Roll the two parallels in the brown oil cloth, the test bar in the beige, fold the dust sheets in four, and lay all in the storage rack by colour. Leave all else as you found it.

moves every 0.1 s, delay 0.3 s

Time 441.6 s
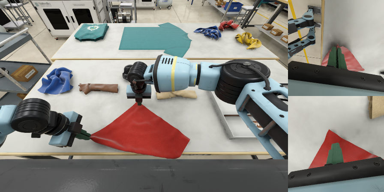C552 R492628335499600503600501501000e562555303 L439621288530595503502496600002e357552250 E500552

R500501501499507500510
R499501501499512500500
R498501501499516500506
R498501501499517500500
R499502501499518500507
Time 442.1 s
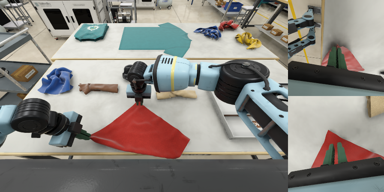C552 R492628335499600502600501491010e561556303 L439621288530595503502496600002e357552250 E500552

R499502501499518500500
R500503501499518500506
R500503500499518500500
R499504500500518500506
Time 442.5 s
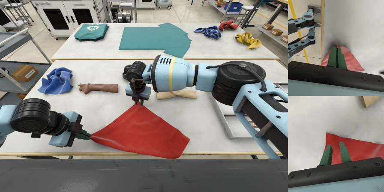C552 R492629335500600501594501465022e560557303 L439621288530595503502496600002e357552250 E500552

R499504500500517500500
R500505500499515500500
R500507501499509500500
R500509501
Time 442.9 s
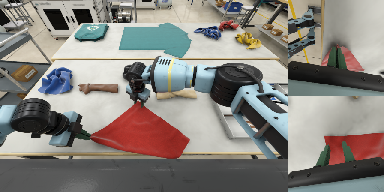C552 R491631335500600500581500441034e559558303 L439621288530595503502496600002e357552250 E500552

R500508500
R500506500
hold
hold
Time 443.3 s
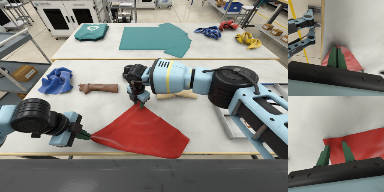C552 R492634336500600499576500435034e558560302 L439621288530595503502496600002e357552250 E500552

hold
R500501500
R501502500
R501503500
R500503500
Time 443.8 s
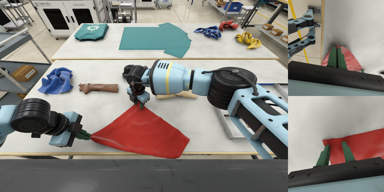C552 R491635336500600499576500435034e558560302 L439621288530595503502496600002e357552250 E500552

R499504500
hold
L500500500
hold
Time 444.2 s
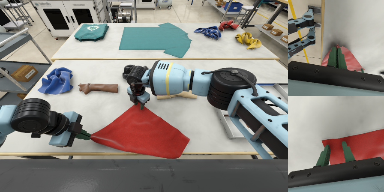C552 R492635336500600500576500435034e558561302 L439621288530595503502496600002e357552251 E500552

R500503500500500500495
hold
hold
hold
R500503499500500500495
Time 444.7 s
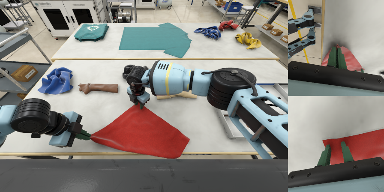C552 R491635336500600500576500435029e558561302 L440621288530595503502496600002e357552250 E500552

hold
hold
hold
R501503500499500500496
hold
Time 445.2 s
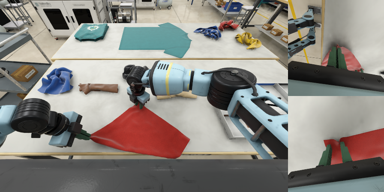C552 R491635336500600500576500435025e558561302 L439621288530595503502496600002e357552250 E500552

hold
hold
R500504499500500500495
hold
R501503499
